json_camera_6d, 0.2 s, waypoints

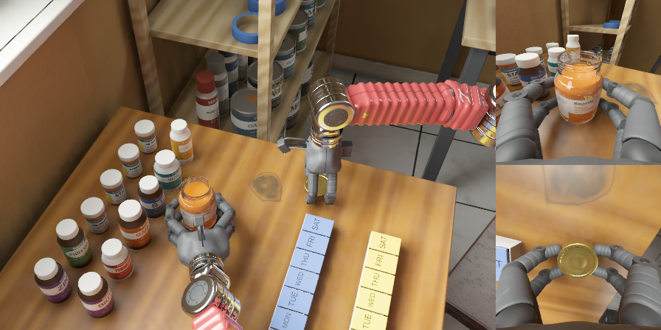R 148 46 1121, 0 65 76, 3 -76 65, 43, tips 19 -30 138, 18 28 136, -18 28 136, -18 -30 137. L -96 85 1034, -16 -58 80, 99 -13 11, 62, tips 18 39 146, 18 -39 147, -18 -38 146, -18 38 146. Camera 885, 0 -65 -76
{"right": {"position": [0.148, 0.046, 1.121], "rotation": [-1.000, -0.019, 0.018, 0.026, -0.756, 0.654], "gripper": 0.043, "thumb": [0.019, -0.030, 0.138], "index": [0.018, 0.028, 0.136], "middle": [-0.018, 0.028, 0.136], "ring": [-0.018, -0.030, 0.137]}, "left": {"position": [-0.096, 0.085, 1.034], "rotation": [-0.041, -0.805, -0.592, 0.986, -0.127, 0.105], "gripper": 0.062, "thumb": [0.018, 0.039, 0.146], "index": [0.018, -0.039, 0.147], "middle": [-0.018, -0.038, 0.146], "ring": [-0.018, 0.038, 0.146]}}

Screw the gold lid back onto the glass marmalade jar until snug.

{"right": {"position": [0.148, 0.039, 1.113], "rotation": [-1.000, -0.021, 0.007, 0.021, -0.757, 0.653], "gripper": 0.028, "thumb": [0.018, -0.008, 0.129], "index": [0.018, -0.002, 0.121], "middle": [-0.018, -0.003, 0.121], "ring": [-0.018, 0.004, 0.119]}, "left": {"position": [-0.095, 0.085, 1.035], "rotation": [-0.045, -0.805, -0.592, 0.986, -0.132, 0.104], "gripper": 0.048, "thumb": [0.018, 0.003, 0.134], "index": [0.018, 0.011, 0.125], "middle": [-0.018, 0.010, 0.128], "ring": [-0.018, -0.011, 0.126]}}
